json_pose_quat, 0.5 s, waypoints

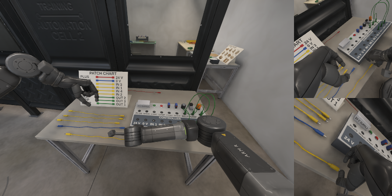R 429 62 833, 0 0 -100, 100 -9 0, 12, tips 17 28 106, 17 66 108, 6 44 74, -10 40 66, -22 39 59. L 451 250 1101, -18 -29 -94, -85 53 0, 12, tips 15 -28 124, 15 -66 125, 6 -44 74, -10 -40 66, -21 -39 60. Base. Head 0 34. Camera 106 2 1384, 79 0 -61, 0 -100 0
{"right": {"position": [0.429, 0.062, 0.833], "rotation": [0.000, -0.739, -0.673, 0.001], "gripper": 0.012, "thumb": [0.017, 0.028, 0.106], "index": [0.017, 0.066, 0.108], "middle": [0.006, 0.044, 0.074], "ring": [-0.010, 0.040, 0.066], "little": [-0.022, 0.039, 0.059]}, "left": {"position": [0.451, 0.250, 1.101], "rotation": [0.151, 0.477, -0.862, 0.083], "gripper": 0.012, "thumb": [0.015, -0.028, 0.124], "index": [0.015, -0.066, 0.125], "middle": [0.006, -0.044, 0.074], "ring": [-0.010, -0.040, 0.066], "little": [-0.021, -0.039, 0.060]}, "base": [0.000, 0.000, 0.000], "head": [-0.001, 0.601]}

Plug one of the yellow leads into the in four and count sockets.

{"right": {"position": [0.430, 0.064, 0.798], "ring": [-0.010, 0.041, 0.066], "little": [-0.021, 0.039, 0.060]}, "left": {"thumb": [0.015, -0.027, 0.125], "index": [0.015, -0.066, 0.126], "ring": [-0.010, -0.040, 0.067]}, "head": [-0.003, 0.601]}
